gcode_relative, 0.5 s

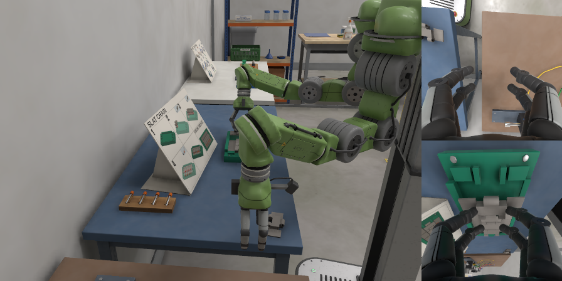R 532 -199 78, -7 40 -91, -98 -18 0, 48, tips 18 -31 147, 18 32 147, -18 22 145, -18 -22 145. L 359 562 165, 0 0 -100, -20 98 0, 64, tips 18 40 146, 18 -40 147, -18 -40 146, -18 40 147. Base. Camera 278 1146 672, 26 -87 -43, -96 -28 -2

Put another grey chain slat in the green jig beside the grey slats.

T1 G91 G1 X-0.8 Y0.0 Z-7.6 A0.5 B0.0 C-0.5 S32.5
T1 M100 (thumb) 0.0 -1.4 0.6
T1 M100 (index) 0.0 1.3 1.2
T1 M100 (middle) 0.0 2.5 0.3
T1 M100 (ring) 0.0 -1.7 0.8
T2 G91 G1 X0.0 Y0.0 Z0.0 A0.0 B0.0 C0.0 S63.9
